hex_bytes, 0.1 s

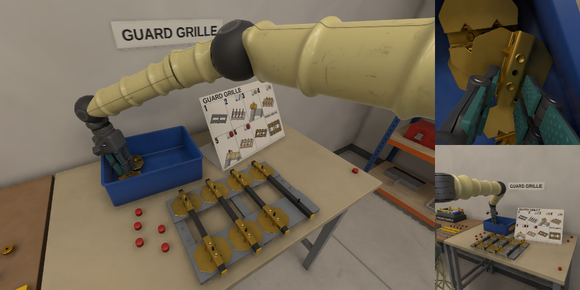R -332 498 543, 22 97 -7, -94 23 25, 28. Base. Camera 555, 1 58 81, 100 -1 0

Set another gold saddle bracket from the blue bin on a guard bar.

802800810800800800C0F800800800
